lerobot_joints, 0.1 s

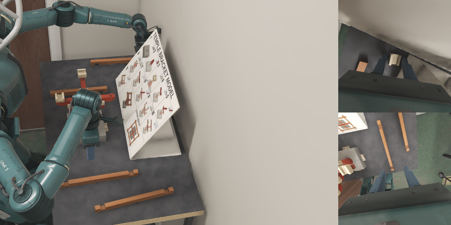R joints 113 70 -89 126 -70 103 58, 331 -274 1073, 0 0 -100, 2 -100 0, 50. L joints 78 32 -83 42 -84 65 -160, 668 295 866, 26 -25 -93, 20 -93 31, 41. Torso joints 380. Base. Camera 233 -1152 2200, 24 64 -73, 96 -24 11
{"right_j1.pos": 113.4, "right_j2.pos": 69.9, "right_j3.pos": -89.2, "right_j4.pos": 126.5, "right_j5.pos": -69.7, "right_j6.pos": 103.1, "right_j7.pos": 57.8, "right_grip.pos": 45, "left_j1.pos": 77.9, "left_j2.pos": 32.4, "left_j3.pos": -83.3, "left_j4.pos": 42.4, "left_j5.pos": -83.9, "left_j6.pos": 65.1, "left_j7.pos": -160.1, "left_grip.pos": 37, "t1.pos": 379.9, "forward.pos": 0.0, "left.pos": 0.0, "turn_left.pos": 0.0}

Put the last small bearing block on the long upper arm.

{"right_j1.pos": 113.4, "right_j2.pos": 69.9, "right_j3.pos": -89.2, "right_j4.pos": 126.5, "right_j5.pos": -69.7, "right_j6.pos": 103.1, "right_j7.pos": 57.8, "right_grip.pos": 45, "left_j1.pos": 77.8, "left_j2.pos": 32.2, "left_j3.pos": -83.3, "left_j4.pos": 42.0, "left_j5.pos": -83.9, "left_j6.pos": 65.0, "left_j7.pos": -160.3, "left_grip.pos": 37, "t1.pos": 379.9, "forward.pos": 0.0, "left.pos": 0.0, "turn_left.pos": 0.0}
